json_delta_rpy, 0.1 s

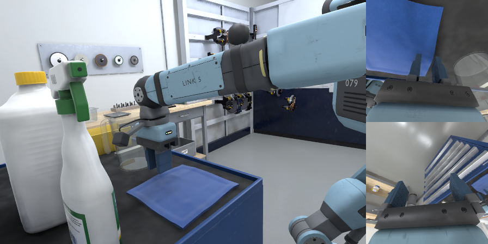R 500 -110 191, 0 0 -100, 0 100 0, 94. L 764 190 39, -1 0 -100, 72 -69 0, 27. Camera 679 667 244, 4 -98 -21, -100 -3 -8

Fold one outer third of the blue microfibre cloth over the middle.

{"right": {"position": {"x": 0.0, "y": -0.1, "z": 0.0}}, "left": {"position": {"x": 1.4, "y": -0.1, "z": -7.1}}}
